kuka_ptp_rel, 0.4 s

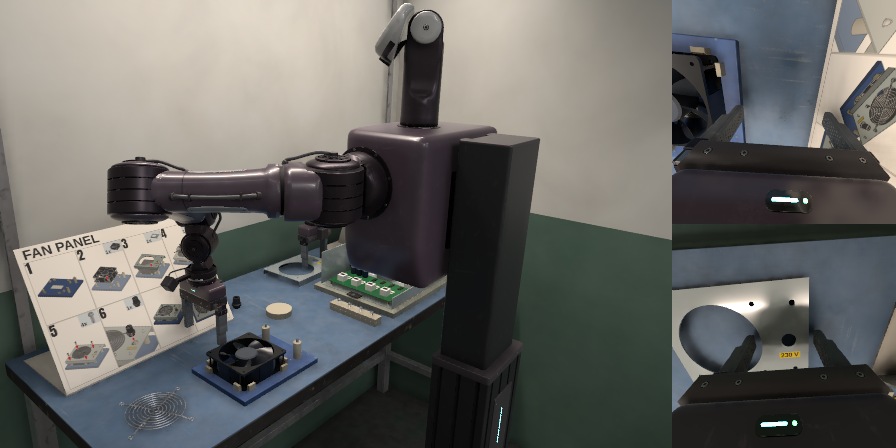R joints 90 33 -121 56 -63 17 -64, 599 -326 25, 0 -1 -100, 3 -100 1, 80. L joints 91 48 -111 104 -70 -4 55, 446 218 43, 0 0 -100, 100 0 0, 109. Torso joints 733. Base. Camera -438 846 622, 60 -74 -29, -77 -64 3

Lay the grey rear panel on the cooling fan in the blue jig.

R: PTP_REL {A1 0.05, A2 0.14, A3 0.04, A4 0.22, A5 -0.02, A6 -0.09, A7 0.04}
R: GRIP(54.2)
L: GRIP(109.6)
